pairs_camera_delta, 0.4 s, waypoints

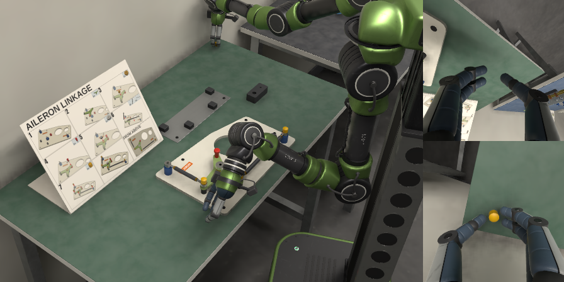R 24 -420 2363, -4 80 60, -19 58 -79, 25, tips 0 -21 145, 12 20 146, -12 21 146. L -5 193 1523, -40 75 52, -6 55 -84, 23, tips 0 21 145, 12 -20 147, -12 -20 147. Base. Camera 1270, 2 -75 -66

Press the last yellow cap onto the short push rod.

R: position x=+0 y=+1 z=+1 grip=-13 thumb thumb_x=+0 thumb_y=+6 thumb_z=+0 index index_x=+0 index_y=-8 index_z=+0 middle middle_x=+0 middle_y=-6 middle_z=+0 | L: position x=+0 y=+0 z=+0 rotation rx=+0.1 ry=+0.0 rz=+0.0 grip=-1 thumb thumb_x=+0 thumb_y=+0 thumb_z=+0 index index_x=+0 index_y=+0 index_z=-1 middle middle_x=+0 middle_y=+0 middle_z=+0 | base forward=+0 left=+0 turn_left=+0.0
